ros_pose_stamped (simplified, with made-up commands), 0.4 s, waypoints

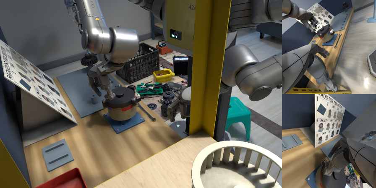R 586 15 123, 0 0 -100, 14 -99 0, 8, tips 17 33 122, 18 68 123, 7 47 80, -10 43 72. L 429 266 67, 0 0 -100, -56 83 0, 104, tips 9 10 133, 26 -112 134, 7 -112 135, -11 -43 71. Base. Camera 901 583 553, -53 -63 -56, -72 69 -8
right_pose: {position: {x: 0.5859, y: 0.0150, z: 0.1233}, orientation: {x: 0.998, y: 0.069, z: 0.001, w: 0.002}}
right_gripper: {position: 0.0083}
right_thumb: {thumb_x: 0.0169, thumb_y: 0.0333, thumb_z: 0.1218}
right_index: {index_x: 0.0183, index_y: 0.0681, index_z: 0.1234}
right_middle: {middle_x: 0.0070, middle_y: 0.0475, middle_z: 0.0800}
right_ring: {ring_x: -0.0104, ring_y: 0.0433, ring_z: 0.0716}
left_pose: {position: {x: 0.4286, y: 0.2655, z: 0.0672}, orientation: {x: 0.295, y: -0.955, z: 0.000, w: 0.002}}
left_gripper: {position: 0.1037}
left_thumb: {thumb_x: 0.0088, thumb_y: 0.0101, thumb_z: 0.1328}
left_index: {index_x: 0.0261, index_y: -0.1120, index_z: 0.1345}
left_middle: {middle_x: 0.0068, middle_y: -0.1124, middle_z: 0.1351}
left_ring: {ring_x: -0.0106, ring_y: -0.0433, ring_z: 0.0712}
base: {forward: 0.0000, left: 0.0000, turn_left: 0.000}

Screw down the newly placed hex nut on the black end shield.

right_pose: {position: {x: 0.5862, y: 0.0152, z: 0.1081}, orientation: {x: 0.998, y: 0.069, z: 0.001, w: 0.002}}
right_gripper: {position: 0.0080}
right_thumb: {thumb_x: 0.0167, thumb_y: 0.0331, thumb_z: 0.1218}
right_index: {index_x: 0.0183, index_y: 0.0682, index_z: 0.1234}
right_middle: {middle_x: 0.0070, middle_y: 0.0475, middle_z: 0.0801}
right_ring: {ring_x: -0.0102, ring_y: 0.0431, ring_z: 0.0711}
left_pose: {position: {x: 0.4285, y: 0.2655, z: 0.0672}, orientation: {x: 0.295, y: -0.955, z: 0.000, w: 0.002}}
left_gripper: {position: 0.1031}
left_thumb: {thumb_x: 0.0084, thumb_y: 0.0103, thumb_z: 0.1334}
left_index: {index_x: 0.0261, index_y: -0.1121, index_z: 0.1345}
left_middle: {middle_x: 0.0072, middle_y: -0.1132, middle_z: 0.1355}
left_ring: {ring_x: -0.0106, ring_y: -0.0433, ring_z: 0.0713}
